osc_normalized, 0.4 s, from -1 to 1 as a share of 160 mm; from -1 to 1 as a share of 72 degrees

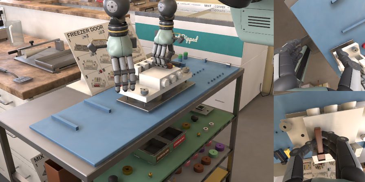R 494 -53 138, 2 7 -100, 7 99 7, 10, tips 0 -15 144, 23 12 147, 0 13 146, -23 14 146. L 403 301 203, 0 0 -100, 82 -58 1, 98, tips 0 59 145, 23 -58 147, 0 -57 147, -23 -58 147. Base. Camera -231 930 566, 61 -67 -42, -75 -66 -4

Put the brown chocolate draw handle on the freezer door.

[0.000, 0.000, 0.000, 0.000, 0.000, 0.000, 0.78, 0.000, -0.041, 0.004, 0.000, 0.031, 0.001, 0.000, 0.027, 0.000, 0.000, 0.027, -0.001, 0.000, 0.000, 0.000, 0.000, 0.000, 0.000, -0.57, 0.000, 0.000, 0.000, 0.000, 0.000, 0.000, 0.000, 0.000, 0.000, 0.000, 0.000, 0.000, 0.000, 0.000, 0.000]
